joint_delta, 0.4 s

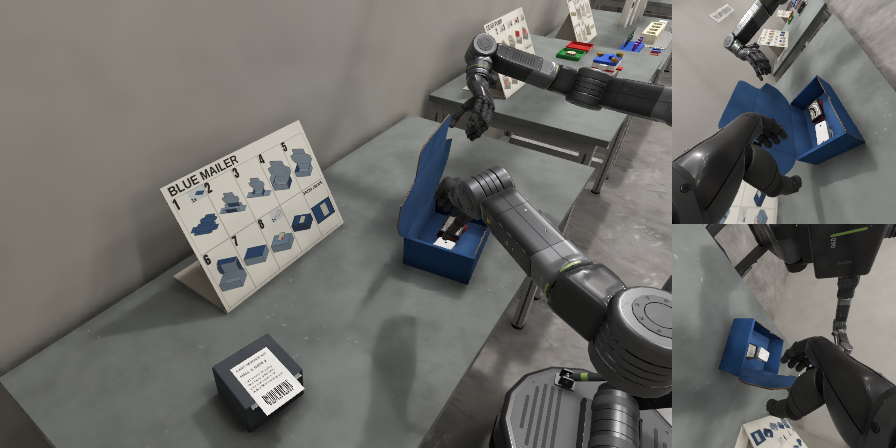R joints 82 36 -58 55 120 -101 -137, 571 -198 1011, 38 55 -75, -85 53 -4, 60, tips 15 9 125, 21 84 125, 4 84 125, -12 85 122, -28 87 110. L joints 87 64 -81 109 106 -45 -47, 490 180 981, 35 -13 -93, -16 97 -19, 60, tips 15 -9 124, 21 -84 126, 4 -84 125, -13 -85 122, -28 -87 109. Torso joints 268. Base. Camera 344 977 1550, 37 -71 -60, -89 -46 1

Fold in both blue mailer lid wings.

R500500500500500500500501t500500500i500500500m500499500r500500500l500501500 L466491570409652398206501t500500500i500500500m500500500r500500500 B500500500
